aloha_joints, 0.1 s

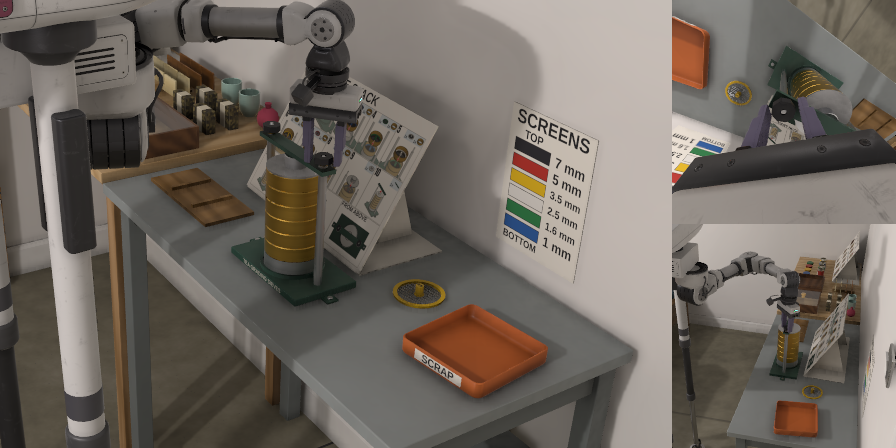R joints -67 94 79 122 81 97 84, 640 40 257, 0 0 -100, -64 77 0, 39. Torso joints 681. Base. Camera -329 -1234 959, 55 70 -46, 80 -60 5
[-1.167, 1.634, 1.384, 2.130, 1.415, 1.694, 1.467, 0.35, 0.681, 0.000, 0.000, 0.000]

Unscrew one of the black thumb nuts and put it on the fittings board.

[-1.162, 1.615, 1.372, 2.131, 1.426, 1.716, 1.838, 0.17, 0.681, 0.000, 0.000, 0.000]
